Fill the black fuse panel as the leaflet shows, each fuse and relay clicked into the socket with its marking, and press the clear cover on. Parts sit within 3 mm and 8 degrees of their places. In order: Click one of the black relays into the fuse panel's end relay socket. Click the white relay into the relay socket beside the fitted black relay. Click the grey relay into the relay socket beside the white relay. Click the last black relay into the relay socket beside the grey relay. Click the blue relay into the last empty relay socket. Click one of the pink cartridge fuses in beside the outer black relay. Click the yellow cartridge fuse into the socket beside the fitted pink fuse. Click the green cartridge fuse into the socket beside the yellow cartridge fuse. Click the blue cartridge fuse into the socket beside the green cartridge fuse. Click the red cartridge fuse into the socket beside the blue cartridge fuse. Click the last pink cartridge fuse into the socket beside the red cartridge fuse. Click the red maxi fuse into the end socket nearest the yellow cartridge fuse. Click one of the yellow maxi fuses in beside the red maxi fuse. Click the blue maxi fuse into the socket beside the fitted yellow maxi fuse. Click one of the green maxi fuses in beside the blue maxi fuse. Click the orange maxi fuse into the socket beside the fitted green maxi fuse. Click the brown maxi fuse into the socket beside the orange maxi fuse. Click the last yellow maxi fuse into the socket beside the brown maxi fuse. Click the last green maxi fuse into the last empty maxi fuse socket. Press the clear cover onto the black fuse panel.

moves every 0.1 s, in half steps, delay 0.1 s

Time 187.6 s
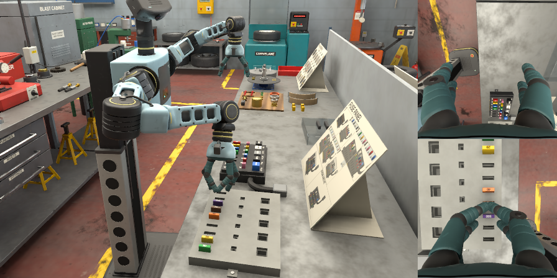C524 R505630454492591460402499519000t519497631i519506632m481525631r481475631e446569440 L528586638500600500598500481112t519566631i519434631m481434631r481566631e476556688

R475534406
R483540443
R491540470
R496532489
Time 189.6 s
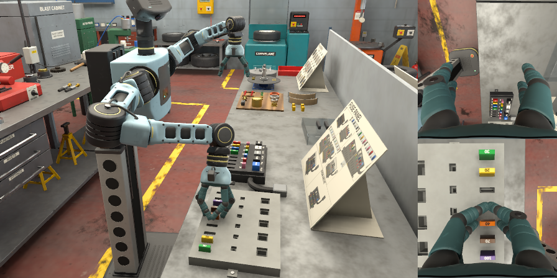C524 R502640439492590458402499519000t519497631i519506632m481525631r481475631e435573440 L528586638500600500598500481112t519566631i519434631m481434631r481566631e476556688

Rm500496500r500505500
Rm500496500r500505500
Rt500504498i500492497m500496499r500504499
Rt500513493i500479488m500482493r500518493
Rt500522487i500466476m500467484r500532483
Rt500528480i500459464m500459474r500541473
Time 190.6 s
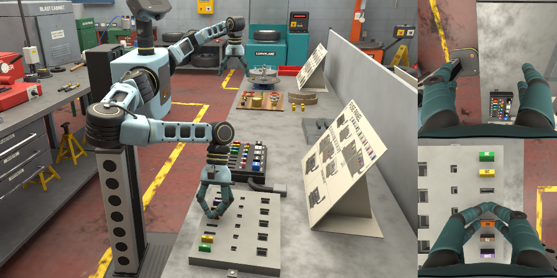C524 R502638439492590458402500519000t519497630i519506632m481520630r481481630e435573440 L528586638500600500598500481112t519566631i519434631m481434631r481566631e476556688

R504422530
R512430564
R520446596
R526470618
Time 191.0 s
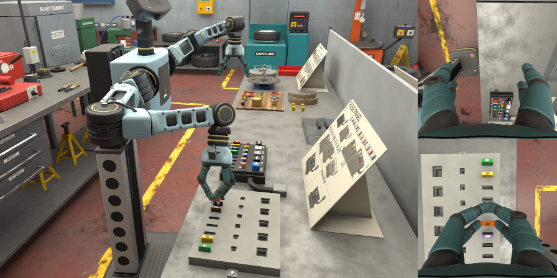C524 R503626446492591458402500518000t519497630i519506632m481520630r481481630e436572440 L528586638500600500598500481112t519566631i519434631m481434631r481566631e476556688

R530486628
R528496632e615456517
R527498634e621450528
R527500634
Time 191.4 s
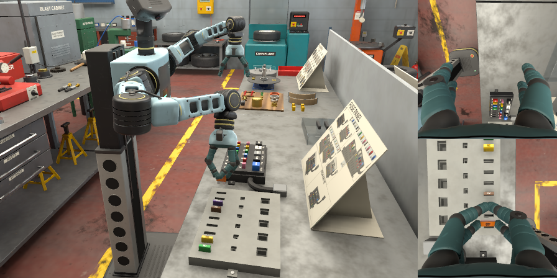C524 R508623467492590458402500518000t519497630i519506632m481520630r481481630e452566441 L528586638500600500598501481112t519566631i519434631m481434631r481566631e477556688

R527500634
R527500634
R527500634
R527502634e611478587
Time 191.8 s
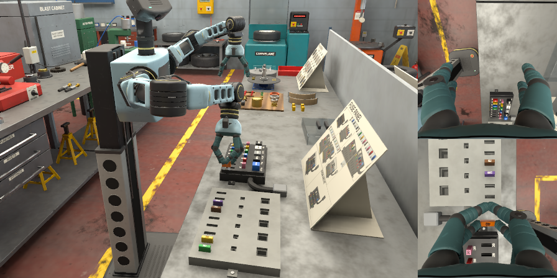C524 R514623492492590457402500519000t519497630i519506632m481520630r481481630e479558453 L528586638500600500598500481112t519566631i519434631m481434631r481566631e476556688

R527502634
R527504634
R525508628
R521520609
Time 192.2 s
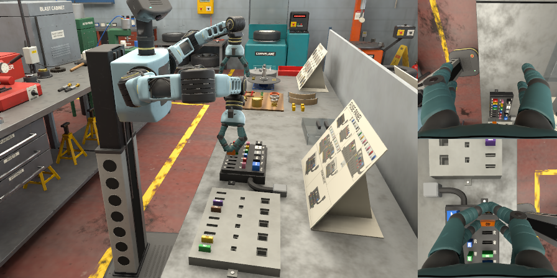C524 R518623512491590457402499519000t519497630i519506632m481520630r481481630e492556465 L528586638500600500598500481112t519566631i519434631m481434631r481566631e476556688

R516530585
R508536551
R502536525
R499530508
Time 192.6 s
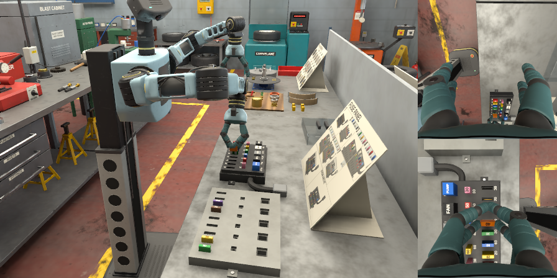C524 R521628526491590457402499519000t519497630i519506632m481520630r481481630e501558479 L528586638500600500598500481112t519566631i519434631m481434631r481566631e476556688

R497520501
R498512499
R498508499
hold
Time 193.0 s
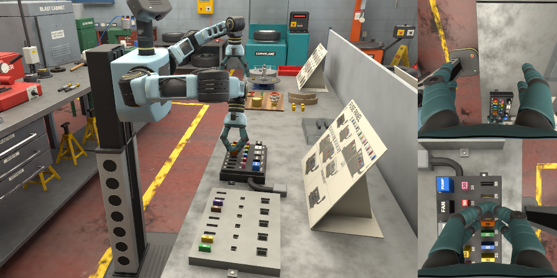C524 R521631526492590458402499519000t519497630i519506632m481520630r481481630e502560480 L528586638500600500598500481112t519566631i519434631m481434631r481566631e476556688

hold
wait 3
R497500497
R498500495
hold
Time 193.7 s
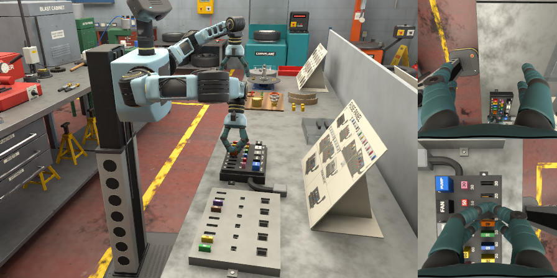C524 R521632526492590458402499519000t519497630i519506632m481520630r481481630e502561480 L528586638500600500598500481112t519566631i519434631m481434631r481566631e476556688

hold
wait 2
R498502499
R498504499
R498506499
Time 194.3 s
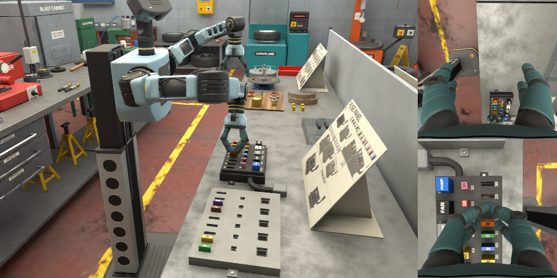C524 R521632526492590458402499519000t519497630i519506632m481520630r481481630e502561480 L528586638500600500598500481112t519566631i519434631m481434631r481566631e476556688

R498508499
R498508499
hold
hold
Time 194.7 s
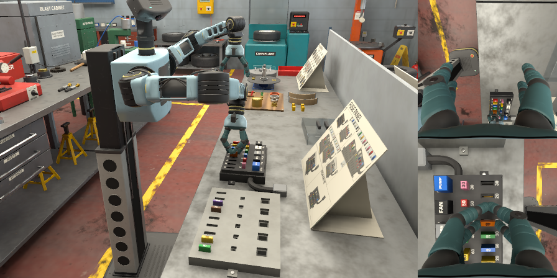C524 R521633526492590458402499519000t519497630i519506632m481520630r481481630e502561480 L528586638500600500598500481112t519566631i519434631m481434631r481566631e476556688

R497502497
hold
hold
hold
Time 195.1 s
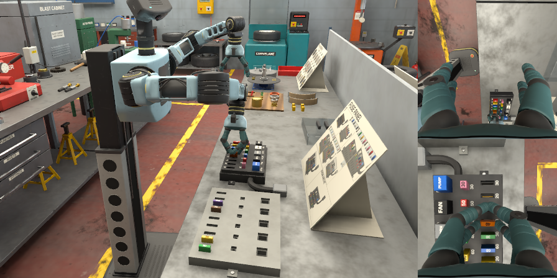C524 R521634526492590458402500519000t519497630i519506632m481520630r481481630e502562480 L528586638500600500598500481112t519566631i519434631m481434631r481566631e476556688

R498508499
R498514499
R498520499
R497520497
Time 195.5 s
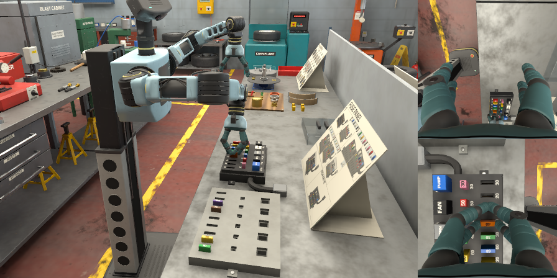C524 R521635526492590458402500519000t519497630i519506632m481520630r481481630e502562480 L528586638500600500598500481112t519566631i519434631m481434631r481566631e476556688

R497518497
hold
R497504497
R497498497
R497496497
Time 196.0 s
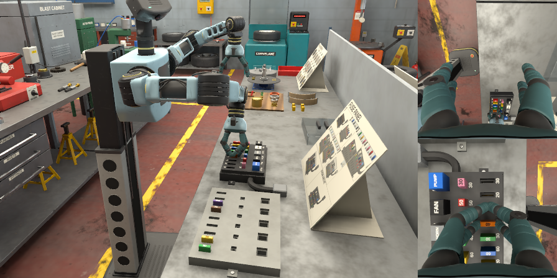C524 R521636526492591459402500519000t519497630i519506632m481520630r481482630e502563480 L528586638500600500598500481112t519566631i519434631m481434631r481566631e476556688

hold
hold
hold
Rt500525485m500497498r500503498
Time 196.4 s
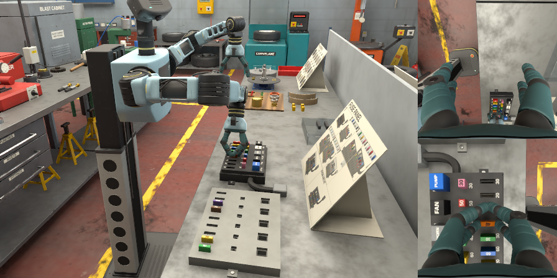C524 R521636526492590458402499519000t519497630i519506632m481520630r481481630e502563480 L529586638500600500598500481112t519566631i519434631m481434631r481566631e476556688

Rm500510499r500490499
Rr500491499
Rt500525484m500510499r500491499
R498500499m500503501r500496501
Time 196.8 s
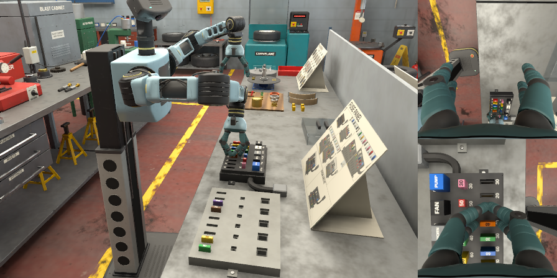C524 R521636526492590458402500519000t519497630i519506632m481529629r481473629e502563480 L528586638500600500598500481112t519566631i519434631m481434631r481566631e476556688

Rm500498502r500500502
Rm500496502r500503502
Rr500506503
Rm500498500r500503501
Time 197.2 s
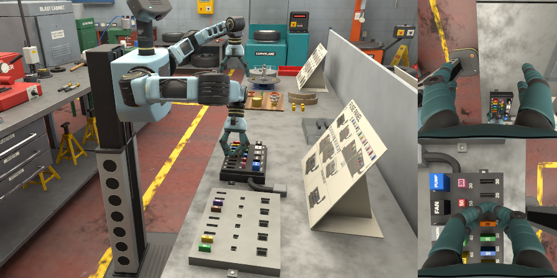C524 R521636526492590458402500519000t519497630i519506632m481527631r481473631e502563480 L528586638500600500598500481112t519566631i519434631m481434631r481566631e476556688

Rr500501500
Rm500499500r500499499
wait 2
R499484497
R498468495
R493454480
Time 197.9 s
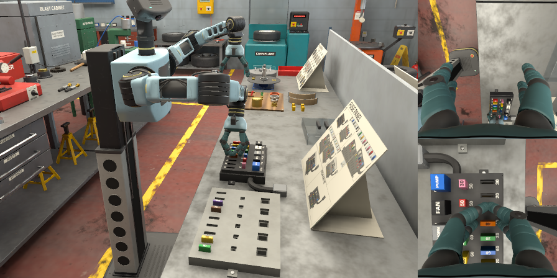C524 R521635526492590458402500519000t519497630i519506632m481526631r481475631e502562480 L528586638500600500598500481112t519566631i519434631m481434631r481566631e476556688

R488450458
R479462421
R472480392e438484412
R468496373
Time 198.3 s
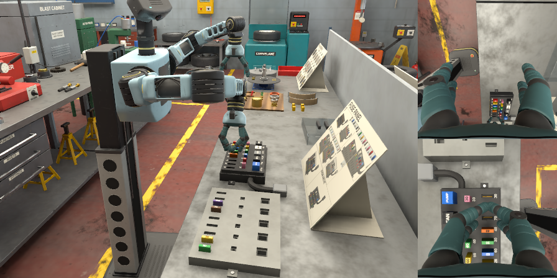C524 R520627518492591458402500518000t519497630i519506632m481526631r481475631e498559473 L528586638500600500598500481112t519566631i519434631m481434631r481566631e476556688

R466502368
R466506368
R466506368
R466508368
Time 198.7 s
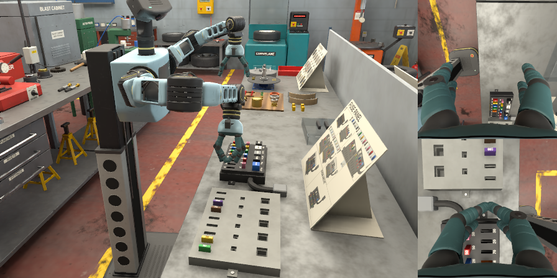C524 R515628495492591459402500518000t519497630i519506632m481526631r481475631e483559456 L528586638500600500598500481112t519566631i519434631m481434631r481566631e476556688

R466506368
R465506365
R465508365
R465512365
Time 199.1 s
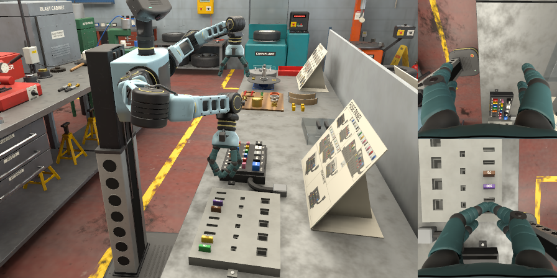C524 R509629473492591459402499519000t519497630i519506632m481526631r481475631e463564444 L528586638500600500598500481112t519566631i519434631m481434631r481566631e476556688

R466518372
R471526390
R476536414
R484540445
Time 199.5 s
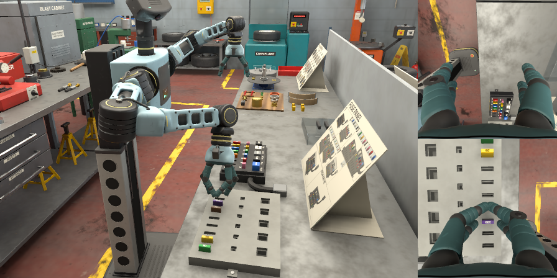C524 R505632452492591459402499519000t519497630i519506632m481526631r481475631e443570440 L528586638500600500598500481112t519566631i519434631m481434631r481566631e476556688

R491540475
R497532492
R498522499
R498512499
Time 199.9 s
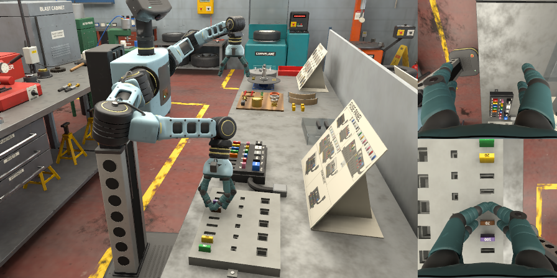C524 R504639447491591458402499519000t519497630i519506632m481526631r481475631e440572440 L528586638500600500598500481112t519566631i519434631m481434631r481566631e476556688

R497508501
hold
R497502501
hold
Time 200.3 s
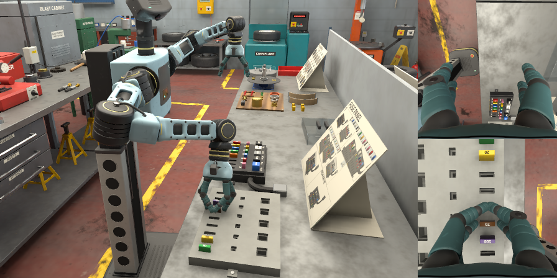C524 R503640447492590458402499519000t519497630i519506632m481526631r481475631e440572440 L528586638500600500598500481112t519566631i519434631m481434631r481566631e476556688

hold
hold
hold
R499498502
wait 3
Rt500499501i500496498m500495500r500505500
Ri500498500
Ri500498499m500495500r500505500
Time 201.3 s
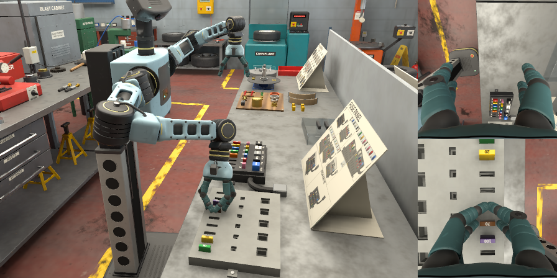C524 R503640447492590458402499519000t519495631i519507632m481523631r481477631e440572440 L528586638500600500598500481112t519566631i519434631m481434631r481566631e476556688

Ri500497499m500495500r500505500
Rt500505497i500491496m500494498r500506498
Rt500514493i500478488m500481493r500520493
Rt500523485i500465475m500466482r500534482
Rt500528480i500458464m500458473r500542473
R497488501
R497470501m500459474
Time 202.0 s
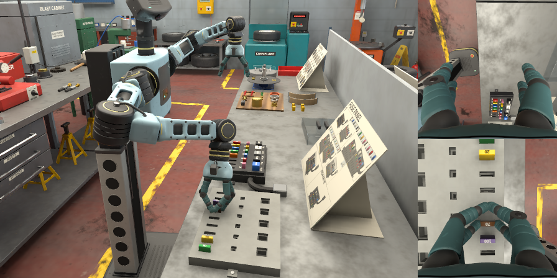C524 R503640447492590458402499519000t519497630i519506632m481520631r481481631e440572440 L528586638500600500598500481112t519566631i519434631m481434631r481566631e476556688

R498448506t500526482
R501428513
R507422535
R515432567
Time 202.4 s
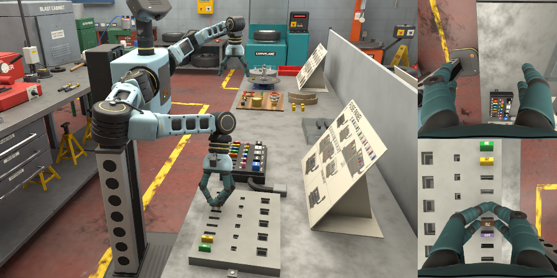C524 R503633448492591458402500518000t519497630i519506632m481520631r481481631e439572440 L528586638500600500598500481112t519566631i519434631m481434631r481566631e476556688

R522452596
R526474616
R528488623e616458524
R528496627
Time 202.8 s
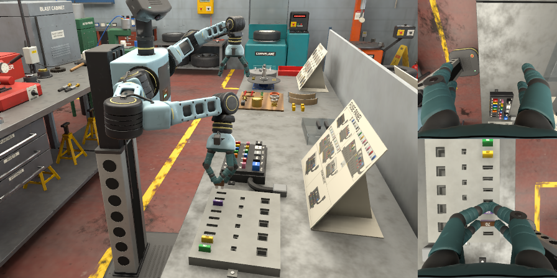C524 R507624462492590458402500518000t519497630i519506632m481520631r481481631e450568440 L528586638500600500598500481112t519566631i519434631m481434631r481566631e477556688

R528498627
R527500629
R527500629
R527502629e613478577
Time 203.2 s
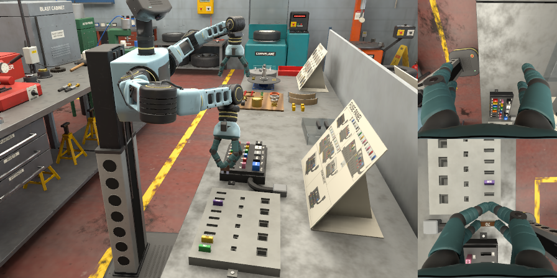C524 R512623483492590457402500518000t519497630i519506632m481520631r481481631e470561447 L528586638500600500598500481112t519566631i519434631m481434631r481566631e476556688

R528502627e606482587
R528506627e598488592
R524512617
R518524599
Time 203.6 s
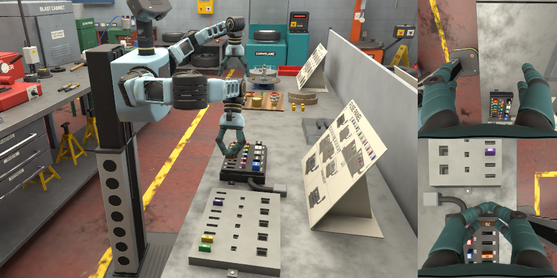C524 R517623505491590457402499519000t519497630i519506632m481520631r481481631e489558461 L528586638500600500598500481112t519566631i519434631m481434631r481566631e476556688

R513532571
R507536540
R502534516
R498526504
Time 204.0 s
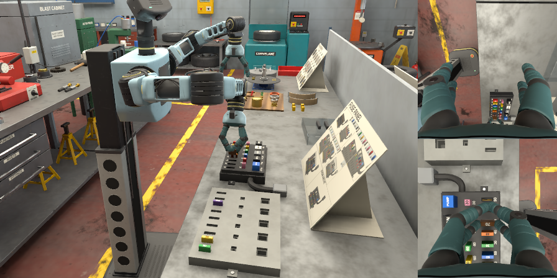C524 R520628519491590457402499519000t519497630i519506632m481520631r481481631e498560472 L528586638500600500598500481112t519566631i519434631m481434631r481566631e476556688

R497516501
R498510499
R498506499
hold
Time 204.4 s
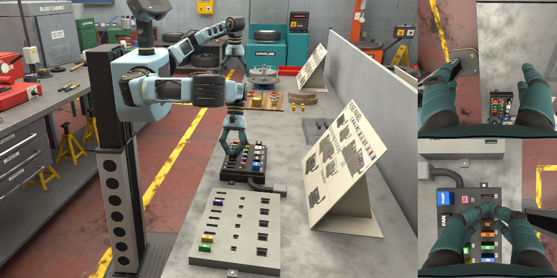C524 R520631519492590458402499519000t519497630i519506632m481520631r481481631e499562473 L528586638500600500598500481112t519566631i519434631m481434631r481566631e476556688

hold
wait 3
R496500498
R497500497
hold
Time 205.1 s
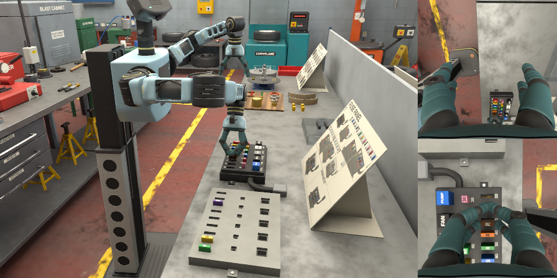C524 R520632519492590458402500519000t519497630i519506632m481520631r481481631e499562473 L528586638500600500598500481112t519566631i519434631m481434631r481566631e476556688

hold
hold
R498502499
hold
R498504499
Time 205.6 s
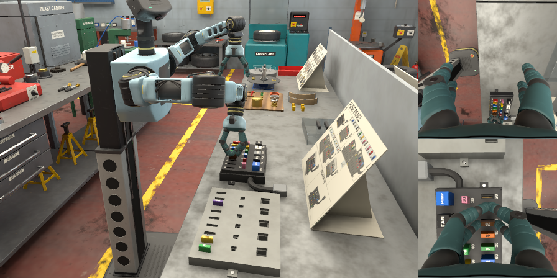C524 R520632519492590458402499519000t519497630i519506632m481520631r481481631e499562473 L528586638500600500598500481112t519566631i519434631m481434631r481566631e476556688

R498506499
R498508499
R498508499
hold
